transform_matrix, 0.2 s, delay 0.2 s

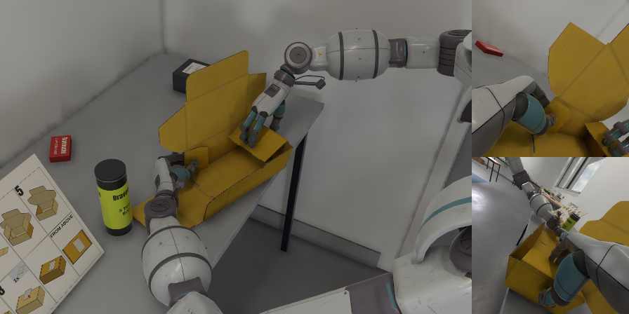R 657 -345 888, 7 18 -98, 29 94 20, 75, tips 21 11 153, 30 106 155, 6 106 154. L 793 -175 852, -21 -94 -26, -96 25 -11, 1, tips 24 -53 150, 26 -74 153, 5 -75 156. Base. Camera 204 752 1810, 33 -69 -65, -88 -47 4
right matrix: -0.956 0.286 0.066 0.657 0.293 0.938 0.184 -0.345 -0.010 0.195 -0.981 0.888; gripper: 0.075; thumb: 0.021 0.011 0.153; index: 0.030 0.106 0.155; middle: 0.006 0.106 0.154
left matrix: -0.167 -0.963 -0.214 0.793 -0.227 0.248 -0.942 -0.175 0.960 -0.108 -0.260 0.852; gripper: 0.001; thumb: 0.024 -0.053 0.150; index: 0.026 -0.074 0.153; middle: 0.005 -0.075 0.156
base: 0.000 0.000 0.000

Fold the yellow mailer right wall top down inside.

right matrix: -0.956 0.287 0.062 0.658 0.294 0.939 0.178 -0.346 -0.007 0.188 -0.982 0.882; gripper: 0.076; thumb: 0.022 0.010 0.153; middle: 0.006 0.107 0.154
left matrix: -0.167 -0.962 -0.214 0.794 -0.227 0.249 -0.941 -0.175 0.959 -0.109 -0.260 0.851; gripper: 0.000; thumb: 0.024 -0.077 0.138; index: 0.029 -0.054 0.145
